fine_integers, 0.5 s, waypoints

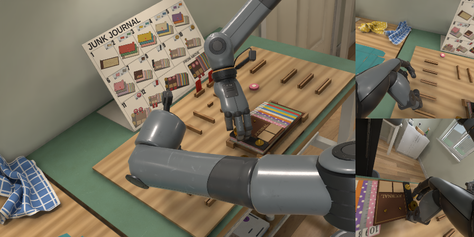R 447 109 872, 0 0 -100, -66 75 0, 42, tips 17 18 124, 26 76 125, 6 76 124, -13 40 66. L 503 347 943, -11 -62 -78, -86 -33 39, 18, tips 17 -22 107, 26 -70 109, 6 -44 75, -13 -40 67. Base. Camera 58 866 1581, 49 -63 -61, -84 -52 -14
44668,10882,87215,-10990,29402,-42,4160,1667,1782,12362,2619,7611,12501,560,7573,12431,-1310,4013,6636,50327,34747,94275,21307,-12840,3092,1840,1747,-2227,10749,2610,-7032,10915,560,-4402,7456,-1310,-4013,6657,0,0,0

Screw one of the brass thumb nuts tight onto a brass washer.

44757,10843,87264,-24043,20243,6,4155,1708,1805,12360,2606,7616,12498,560,7578,12427,-1336,4056,6562,50317,34756,94274,21292,-12838,3092,1872,1767,-2213,10719,2594,-7038,10910,560,-4395,7402,-1314,-4012,6667,0,2,1
